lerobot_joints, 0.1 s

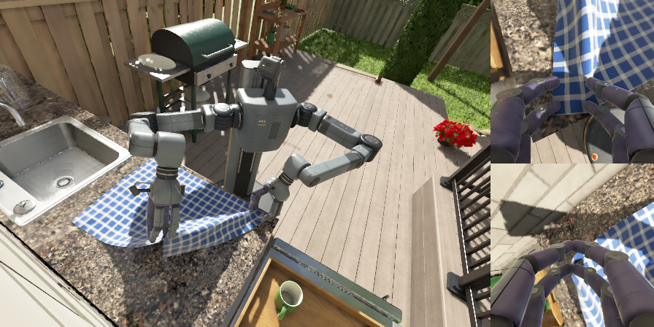R joints 84 85 -55 95 -105 88 -8, 641 -528 205, 54 -19 -82, -83 -31 -47, 0, tips 22 -5 176, 22 8 177, -22 7 176, -22 -10 178. L joints 91 36 -88 110 -91 58 -85, 510 -143 30, 20 -53 -82, -94 -35 0, 40, tips 22 30 176, 22 -29 176, -22 -29 176, -22 29 176. Torso joints 526. Camera 1010 -460 864, -66 28 -69, 26 96 14
{"right_j1.pos": 83.6, "right_j2.pos": 84.6, "right_j3.pos": -55.1, "right_j4.pos": 95.3, "right_j5.pos": -104.9, "right_j6.pos": 87.5, "right_j7.pos": -8.2, "right_grip.pos": 0, "right_thumb_x.pos": 22.0, "right_thumb_y.pos": -4.8, "right_thumb_z.pos": 175.9, "right_index_x.pos": 22.1, "right_index_y.pos": 7.6, "right_index_z.pos": 176.7, "right_middle_x.pos": -22.1, "right_middle_y.pos": 7.4, "right_middle_z.pos": 176.4, "right_ring_x.pos": -22.1, "right_ring_y.pos": -9.9, "right_ring_z.pos": 178.2, "left_j1.pos": 91.2, "left_j2.pos": 36.1, "left_j3.pos": -87.8, "left_j4.pos": 109.9, "left_j5.pos": -91.1, "left_j6.pos": 57.8, "left_j7.pos": -84.5, "left_grip.pos": 26, "left_thumb_x.pos": 22.2, "left_thumb_y.pos": 29.6, "left_thumb_z.pos": 175.7, "left_index_x.pos": 22.1, "left_index_y.pos": -29.3, "left_index_z.pos": 176.2, "left_middle_x.pos": -22.1, "left_middle_y.pos": -29.3, "left_middle_z.pos": 175.9, "left_ring_x.pos": -22.1, "left_ring_y.pos": 29.1, "left_ring_z.pos": 175.8, "t1.pos": 525.6}

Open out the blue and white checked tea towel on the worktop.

{"right_j1.pos": 82.9, "right_j2.pos": 85.7, "right_j3.pos": -55.4, "right_j4.pos": 95.8, "right_j5.pos": -104.4, "right_j6.pos": 86.5, "right_j7.pos": -8.3, "right_grip.pos": 0, "right_thumb_x.pos": 22.1, "right_thumb_y.pos": 19.9, "right_thumb_z.pos": 162.0, "right_index_x.pos": 22.1, "right_index_y.pos": -28.9, "right_index_z.pos": 154.2, "right_middle_x.pos": -22.1, "right_middle_y.pos": -30.0, "right_middle_z.pos": 153.8, "right_ring_x.pos": -22.1, "right_ring_y.pos": 29.9, "right_ring_z.pos": 153.8, "left_j1.pos": 91.1, "left_j2.pos": 36.1, "left_j3.pos": -87.9, "left_j4.pos": 109.8, "left_j5.pos": -91.1, "left_j6.pos": 57.8, "left_j7.pos": -84.6, "left_grip.pos": 26, "left_thumb_x.pos": 22.2, "left_thumb_y.pos": 29.8, "left_thumb_z.pos": 175.7, "left_index_x.pos": 22.1, "left_index_y.pos": -28.9, "left_index_z.pos": 176.4, "left_middle_x.pos": -22.1, "left_middle_y.pos": -31.8, "left_middle_z.pos": 176.8, "left_ring_x.pos": -22.1, "left_ring_y.pos": 29.3, "left_ring_z.pos": 176.0, "t1.pos": 525.5}
